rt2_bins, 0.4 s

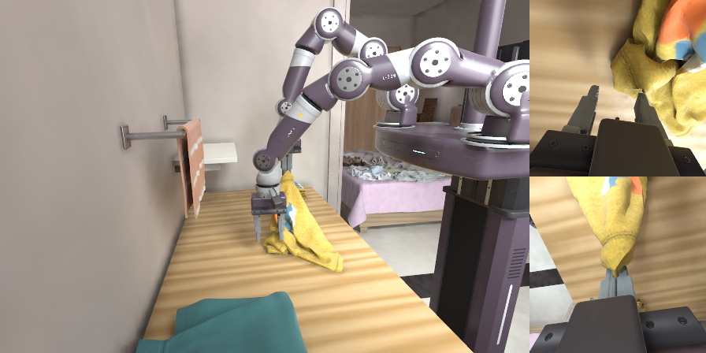R 427 -227 960, -1 0 -100, 100 0 -1, 5. L 525 -16 838, -1 0 -100, -100 10 1, 54. Base. Camera 636 711 1212, -13 -96 -26, -99 15 -3

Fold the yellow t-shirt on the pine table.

0 128 128 128 128 128 128 255 128 128 101 128 128 128 109 128 128 128
